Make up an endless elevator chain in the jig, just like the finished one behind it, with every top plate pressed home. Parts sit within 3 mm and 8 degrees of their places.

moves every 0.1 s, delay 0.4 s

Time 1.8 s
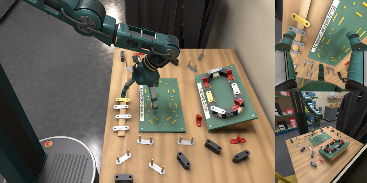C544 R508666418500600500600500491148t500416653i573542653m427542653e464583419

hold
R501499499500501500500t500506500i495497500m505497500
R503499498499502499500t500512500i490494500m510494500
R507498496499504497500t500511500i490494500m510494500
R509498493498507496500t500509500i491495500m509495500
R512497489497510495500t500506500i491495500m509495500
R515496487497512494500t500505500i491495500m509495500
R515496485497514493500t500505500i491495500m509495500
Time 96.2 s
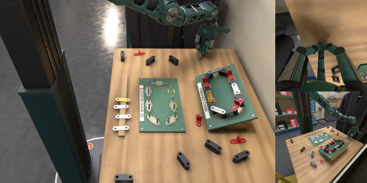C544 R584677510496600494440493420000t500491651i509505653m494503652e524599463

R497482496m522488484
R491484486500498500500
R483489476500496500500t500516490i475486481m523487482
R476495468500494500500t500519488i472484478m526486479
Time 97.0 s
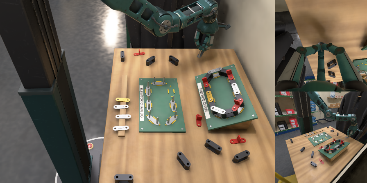C544 R580669505497600495442494419001t500491651i509505653m494503652e517610457

R475501463500489500500
R474501463500489501500
R474501463500489501500t500522485m526486477
R474502464499489500500t500521486i472484476m524486478
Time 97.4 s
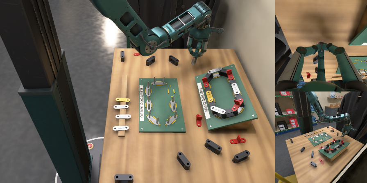C544 R569668490498600495453494412000t500491651i509505653m494503652e506622445

R474502464499489500500
R507499509500503500500t500501502i498499501m497502503
R518499525
R511500515500503501500t500503501
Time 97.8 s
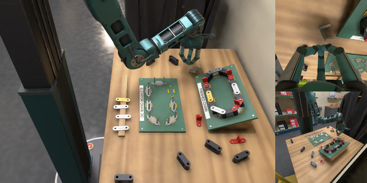C544 R557668474499600495467495406000t500493651i506504651m499501649e495630435

R501502501t500507496i490494494m507496496
Rt500517490i478487485m519489487
Rt500513493i481489487m516491490
Rt500522491i484491492m513492492
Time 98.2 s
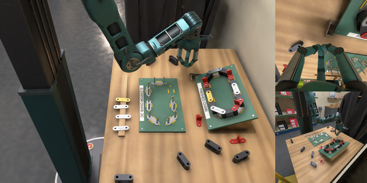C544 R556668472500600495469495405000t500491653i508505654m497502652e493630434

Rt500532488i493496499m502499502
Rt500535487i503502506m496502506
Rt500536483i513508508m491505507
Rt500530483i508505505
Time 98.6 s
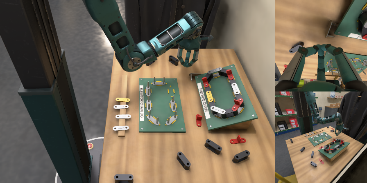C544 R556668473500600495469495405000t500493653i506504653m497502652e493630434

Rt500513491i502501501
Rt500503498i497498499
Rt500495504i490494493m502499496
Rt500483511i495497482m503498482
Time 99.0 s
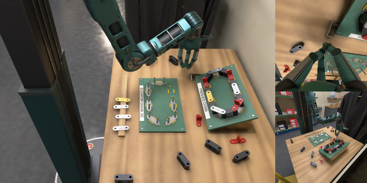C544 R556668473499600495469495405017t500521646i514508661m488507660e493630434

Rt500474513i501500463m499500463
Rt500475511i509505461m493504461
Rt500480508m492504470
Rt500481510i502501481m499501484
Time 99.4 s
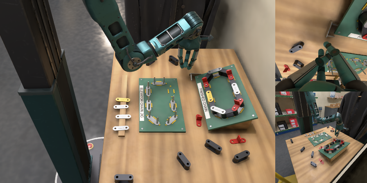C544 R556668473500600495469495405023t500530639i513507660m487507660e493630434

Rt500494502i503502496m497502497
Ri501501497m499501497
Rt500498500
R502499499
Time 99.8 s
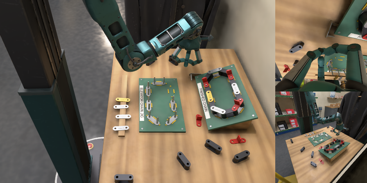C544 R556668473500600495469495405011t500506651i515509620m485509619e493630434

R504499499499498500500
R507500498498495501500
R510500497497493501500
R513500497495490501500
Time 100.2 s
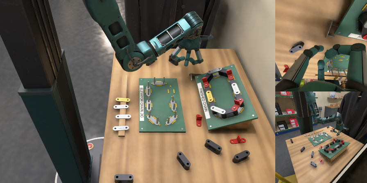C544 R556668473500600495469495405010t500500653i517510614m483510614e493630434

R513501496494488501500
R514502496494487501500
R514504496494487501500
R512507496495489501500
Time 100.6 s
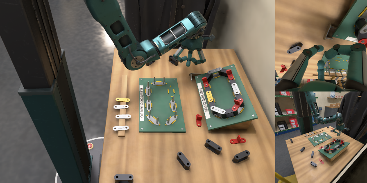C544 R558668472499600493474493404010t500500652i517510613m483510612e497629435

R509510497496492501500
R506511498
R503509500
R501507500
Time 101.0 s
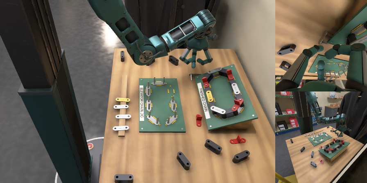C544 R564669470499599484491484402010t500500652i517510613m483510612e505625438

R500506500
R500505500500499500500
R500504500
hold
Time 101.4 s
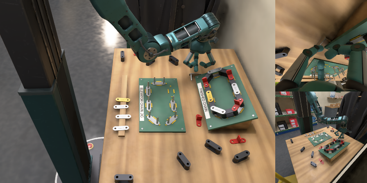C544 R568673469500598479501479402010t500500652i517510613m483510612e508623439

hold
hold
hold
hold
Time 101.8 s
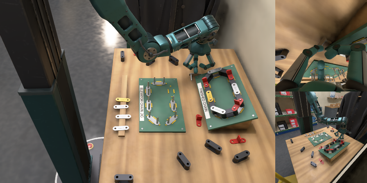C544 R568675469500598479502479402010t500500652i517510613m483510612e508623439

R500500499
R501501499
R501502499
hold
R500502499
hold
R500502500t500499501
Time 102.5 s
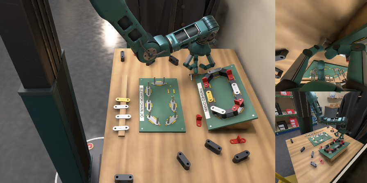C544 R568676468500598479502479402009t500500652i517510613m483510612e507623439

hold
Rt500498502
hold
Rt500497502
Rt500496502
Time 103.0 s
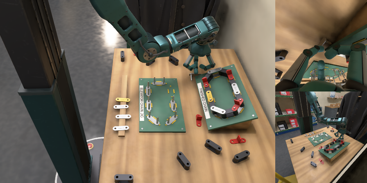C544 R568676468500598480502480402011t500502651i517510613m483510612e508623439

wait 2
R499502500t500495503
R497502500
R496502500
R494502499t500494503
R493502500
R493502500
R494502501
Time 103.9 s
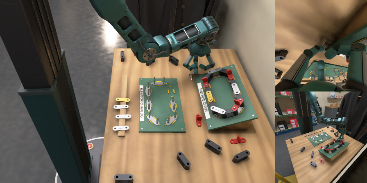C544 R568676468500598480501480402010t500502652i517510613m483510612e507623439

R495503501
R497502501500500500500t500494502
R498502500
hold
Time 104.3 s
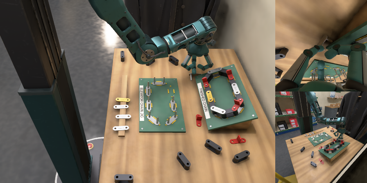C544 R566676468500598480501480402010t500501653i517510613m483510612e505624438

hold
Rt500495503
hold
hold
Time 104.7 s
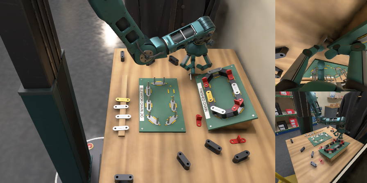C544 R565676468501598480501480402010t500499652i517510613m483510612e504625438

hold
Rt500496503
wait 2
R500500499500498500500
R501499497501495501500
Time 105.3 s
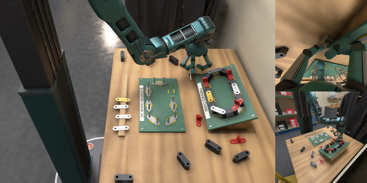C544 R565676468501598480501480402010t500500652i517510613m483510612e504625438

R503499497502492501500
R504500497503490501500
R505500497503489500500
R505500498503488500500t500498500
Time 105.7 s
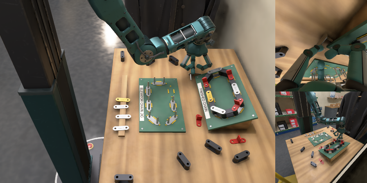C544 R565676468501598480502480402010t500500653i517510613m483510612e504625438

R505501499502490500500t500499500
R505502499502492501500t500500499
R503503500501495501500t500501499
R502503500t500501499
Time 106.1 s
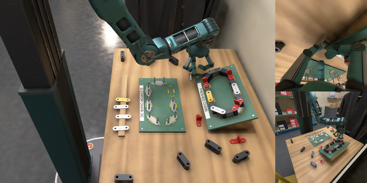C544 R567676467503599484518484403012t500497655i517510613m483510612e506624437

R501502500500499500500t500501500
Rt500501500
Rt500501500
hold
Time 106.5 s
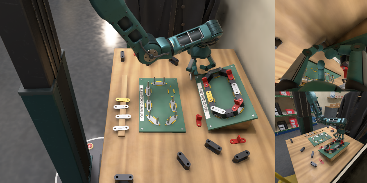C544 R568676466504599487528486405011t500498653i517510613m483510612e509623437

hold
R500500501
R500500502
R500500502
R500500502
R500500503
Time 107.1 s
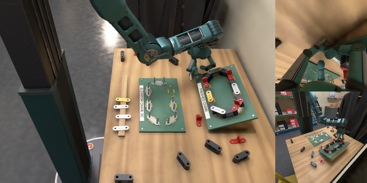C544 R569677466504599487529486405010t500500653i517510613m483510612e509623437

R501500503
R501500503
R501500503
R500500503
